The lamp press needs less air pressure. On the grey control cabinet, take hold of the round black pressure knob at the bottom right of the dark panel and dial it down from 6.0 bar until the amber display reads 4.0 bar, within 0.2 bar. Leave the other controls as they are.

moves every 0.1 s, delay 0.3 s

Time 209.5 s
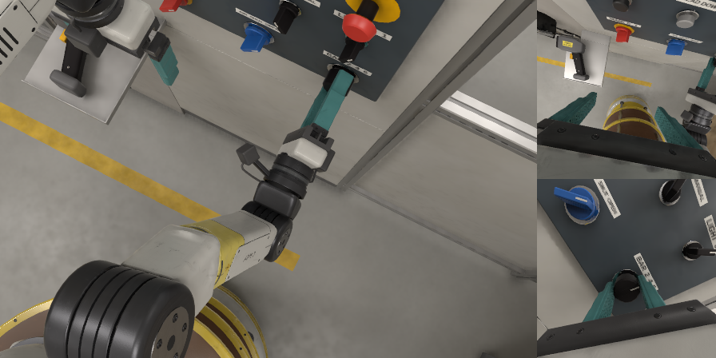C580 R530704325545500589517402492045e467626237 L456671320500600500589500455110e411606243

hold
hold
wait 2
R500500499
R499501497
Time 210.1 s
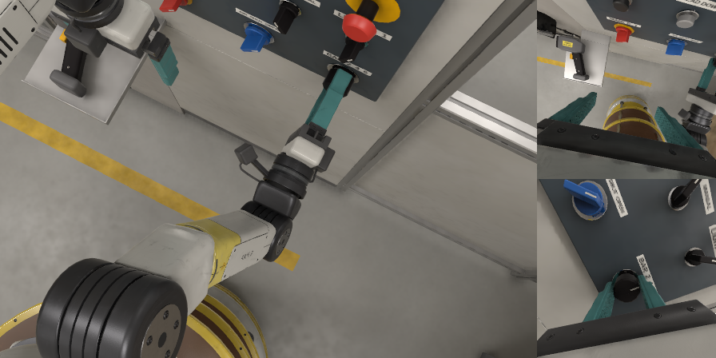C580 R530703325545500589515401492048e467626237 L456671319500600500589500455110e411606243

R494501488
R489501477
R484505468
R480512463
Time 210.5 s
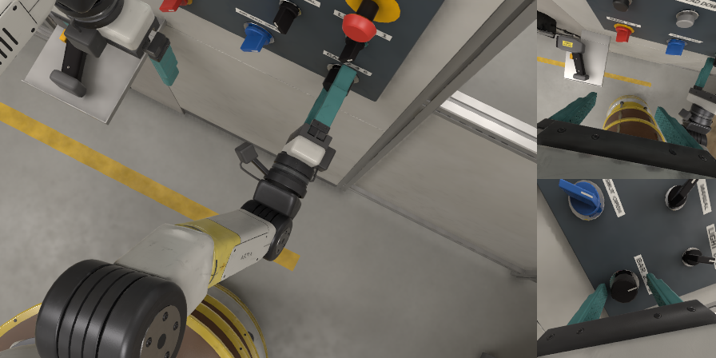C580 R531703325546499589515401492075e467626237 L456671319500600500589500455110e411606243

R481520462
R482526464
R486529470
R491526477
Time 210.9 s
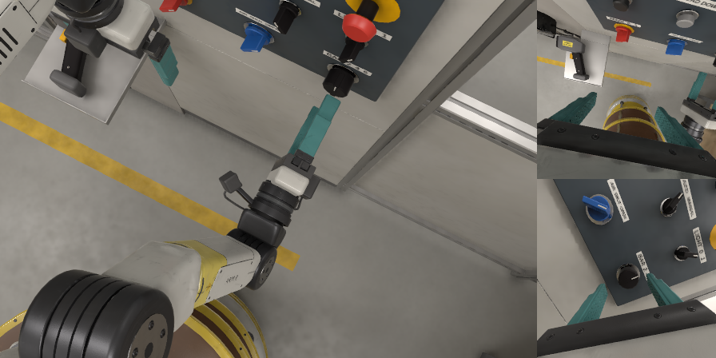C580 R522707310546500589515401492075e463626236 L456671319500600500589500455110e411606243

R496516487500500500500
hold
hold
hold
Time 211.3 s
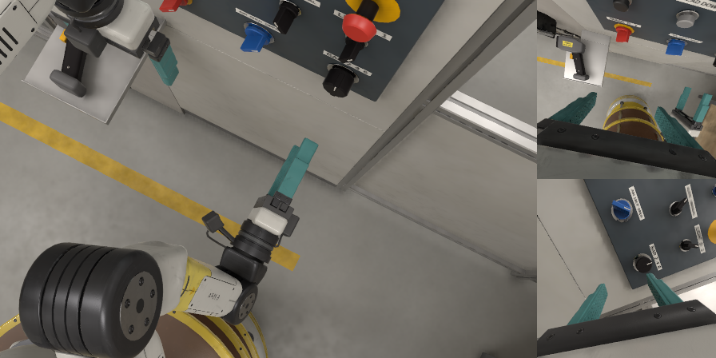C580 R517719299546500589515401492075e460635244 L456671320500600500589500455110e411606243

hold
hold
hold
hold
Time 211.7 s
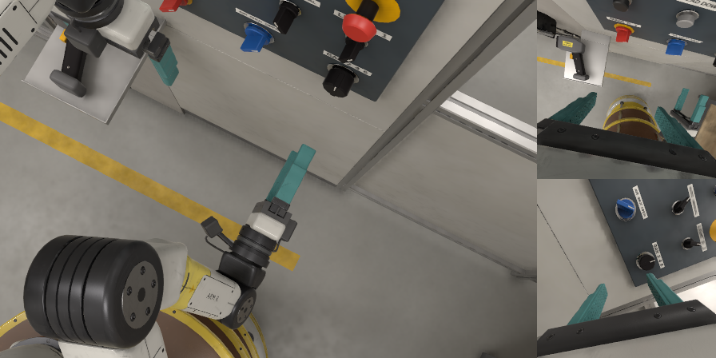C580 R517719298546500589515401492075e460635244 L456671319500600500589500455110e411606243

hold
hold
hold
hold
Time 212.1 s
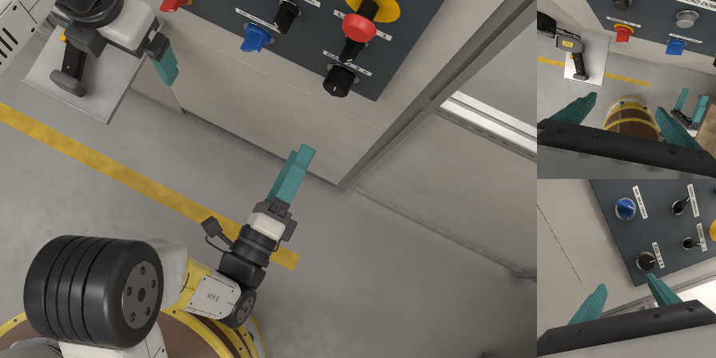C580 R517719298546500589515401492075e460635244 L456671319500600500589500455110e411606243

hold
hold
hold
hold
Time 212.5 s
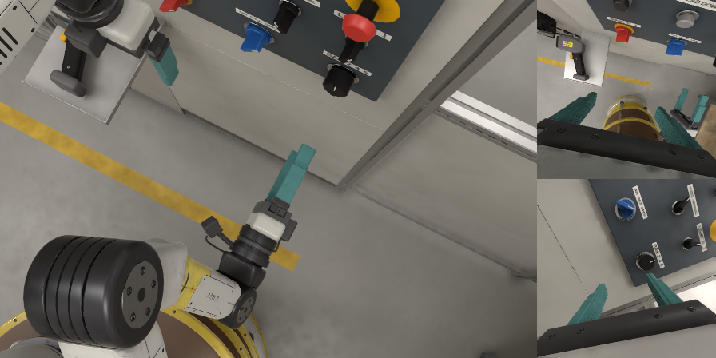C580 R517719298546500589515401492075e460635244 L456671319500600500589500455110e411606243

hold
hold
hold
hold
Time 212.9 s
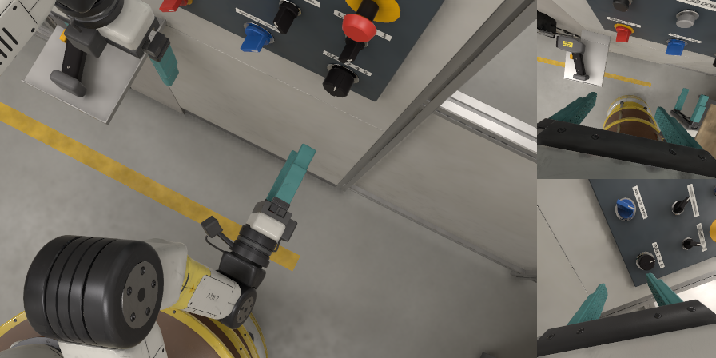C580 R517719298546500589515401492075e460635244 L456671319500600500589500455110e411606243

done
